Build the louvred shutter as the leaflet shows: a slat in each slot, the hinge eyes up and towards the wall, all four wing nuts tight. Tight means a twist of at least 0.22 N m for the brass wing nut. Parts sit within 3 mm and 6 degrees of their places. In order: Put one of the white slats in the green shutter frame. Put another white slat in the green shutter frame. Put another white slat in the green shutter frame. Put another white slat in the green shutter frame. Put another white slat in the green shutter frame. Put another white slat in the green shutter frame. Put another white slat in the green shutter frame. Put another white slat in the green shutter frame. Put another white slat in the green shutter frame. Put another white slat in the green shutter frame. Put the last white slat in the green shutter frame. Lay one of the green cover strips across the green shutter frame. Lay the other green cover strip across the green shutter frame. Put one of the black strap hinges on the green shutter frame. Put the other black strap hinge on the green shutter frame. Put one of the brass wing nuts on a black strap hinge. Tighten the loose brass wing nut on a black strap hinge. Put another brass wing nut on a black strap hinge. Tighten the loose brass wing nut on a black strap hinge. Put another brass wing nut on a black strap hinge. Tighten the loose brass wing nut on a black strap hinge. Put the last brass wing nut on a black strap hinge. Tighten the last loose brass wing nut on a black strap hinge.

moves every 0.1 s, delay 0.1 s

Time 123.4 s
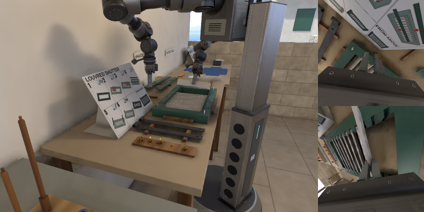C522 R562594576475582449529557577007e619512655 L489579515500600500486500599015e457480474

R499507496
R500502499500500500500
hold
R500500501
hold
R500503499
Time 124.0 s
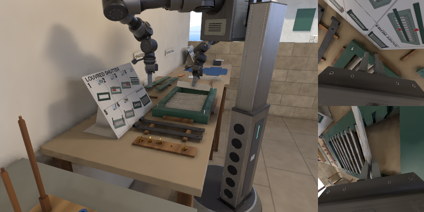C522 R562597574475582448529557577007e617515653 L489579515500600500486500599015e457480474

R500507496
R501509494
R502508494
R501507494499499499500
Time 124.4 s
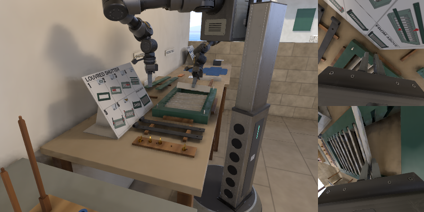C522 R562599573475582448529557577007e617517652 L489579515500600500486500599015e457480473

R500508494499497497500
R499509494499497496500
R498508495
R498506496
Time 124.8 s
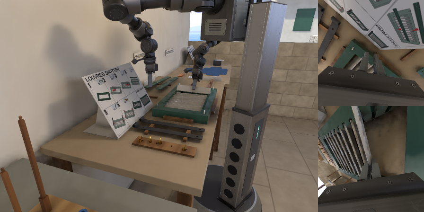C522 R562602571479582447528557577007e614519650 L489579515500600500486500599015e457480473

hold
R500500499499500500500
hold
hold
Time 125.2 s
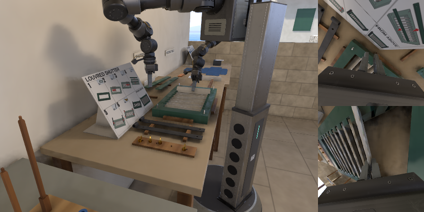C522 R561604570480582447529557577007e613520648 L489579515500600500486500599015e457480474

R499507495
R497514490
R497517488
R497516490
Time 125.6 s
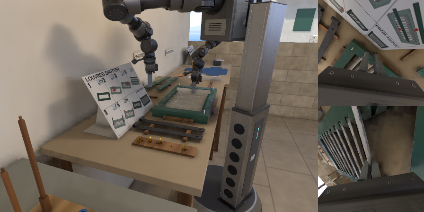C522 R561607568480582446529558577007e613522647 L489579515500600500486500599015e457480474

R498510494500500500500
hold
hold
R500500500500500500514
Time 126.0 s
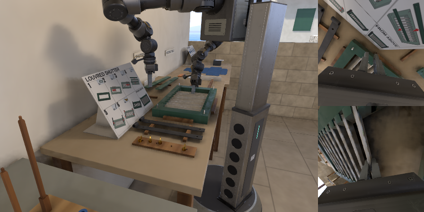C522 R560611565480582446529557577007e611525644 L489579515500600500486500599015e457480473

R500500500500500500508
hold
hold
R501498502
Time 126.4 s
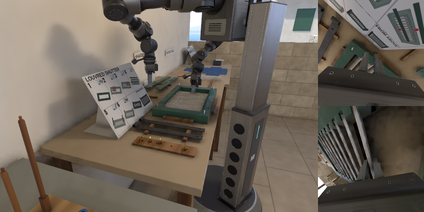C522 R560611565480582446529558577015e611525644 L489579515500600500486500599015e457480473

R503489508
R506478516
R510467527501500500500e511470525
R514463537502500499500
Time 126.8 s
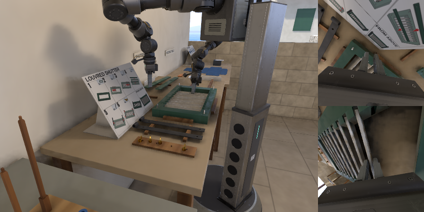C522 R561607568480582446529557577015e613522647 L489579515500600500486500599015e457480473

R517470546504500498500
R519481552505499497500
R520489556506499497500
R519492558507500497500
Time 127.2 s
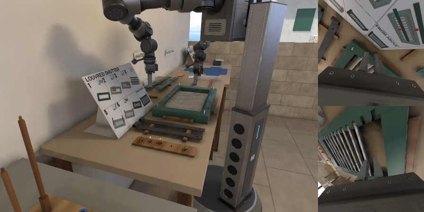C522 R567595586481585450530553580015e621508658 L489579515500600500486500599015e457480473

R519494558508500497500
R519494558508500497512e520471513
R518495557507500497500
R518494557507500497500
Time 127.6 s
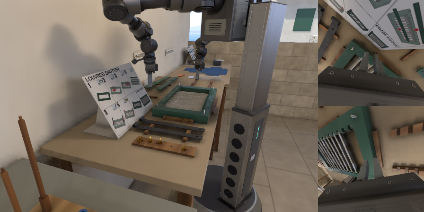C522 R575592609485590459531543585015e631497664 L489579515500600500486500599015e457480473

R518494557508500497500
R518493557508500497500
R517493558508500497500
R517494559507500497500
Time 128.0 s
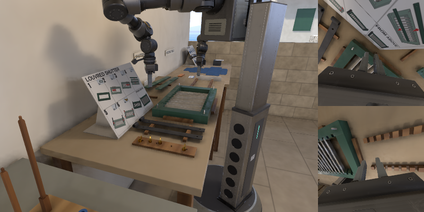C522 R581590633488594469533533588027e639488668 L489579515500600500486500599015e457480473

R517495557507500497500
R518495554508499496500
R518493555508499496500e505484501
R518492556508500497500e504483501
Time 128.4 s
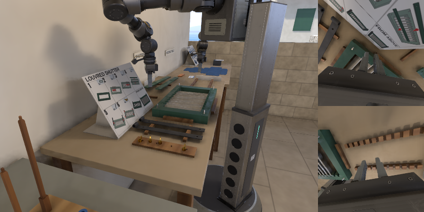C522 R588587656492597479534523591027e643482669 L489579515500600500486500599015e457480473

R519492558508500497500
R520494558508500497500
R518493558508500497500
R517492556508500497500
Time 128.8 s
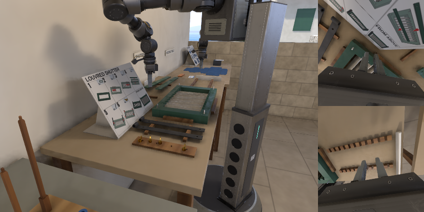C522 R596584679496599489534512593027e644477669 L489579515500600500486500599015e457480474

R513492547507500498500e497502501
R512495538505500498500
R510497526504500498500
R506497516
